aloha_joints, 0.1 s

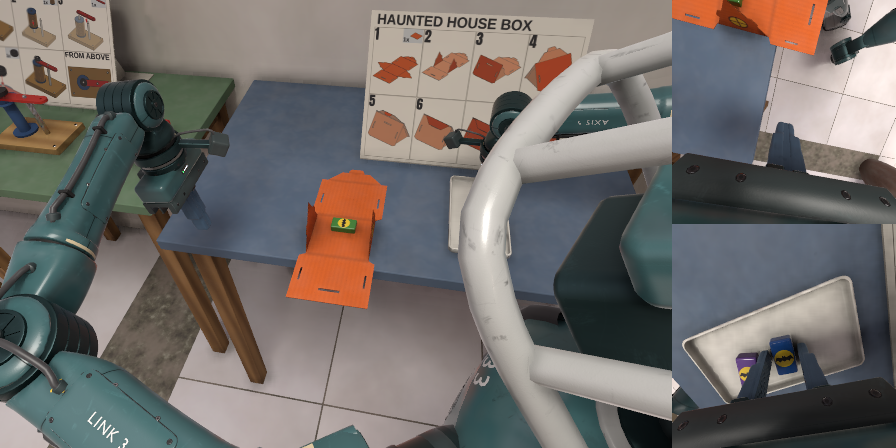R joints 103 49 -112 101 -84 77 0, 470 -244 18, 0 0 -100, 75 -66 0, 36. L joints 94 41 -81 70 99 -102 -91, 542 259 129, -9 -14 -99, -84 54 0, 0. Torso joints 256. Base. Camera 30 216 627, 63 -22 -74, -37 -93 -3
[1.646, 0.713, -1.420, 1.229, 1.731, -1.783, -1.585, 0.00, 1.805, 0.855, -1.963, 1.755, -1.460, 1.336, 0.002, 0.32, 0.256, 0.000, 0.000, 0.000]

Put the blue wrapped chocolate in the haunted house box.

[1.646, 0.713, -1.420, 1.229, 1.731, -1.784, -1.585, 0.00, 1.805, 0.854, -1.963, 1.753, -1.459, 1.337, 0.001, 0.16, 0.256, 0.000, 0.000, 0.000]
